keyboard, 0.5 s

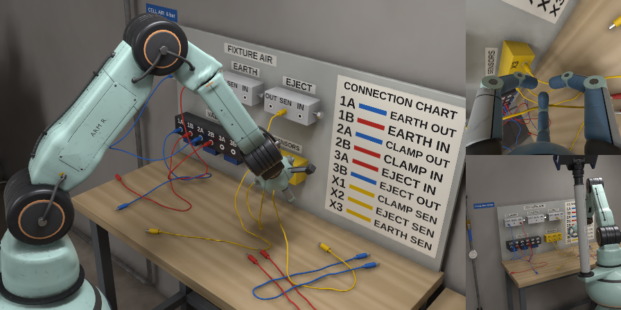R 134 715 1221, 28 69 67, -49 70 -52, 21, tips 0 -19 133, 16 9 132, -16 9 132. Base. Camera 880, 0 46 89, 100 0 0

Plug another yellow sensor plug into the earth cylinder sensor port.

> d77 f30 s72 k6 q32 l6 x1
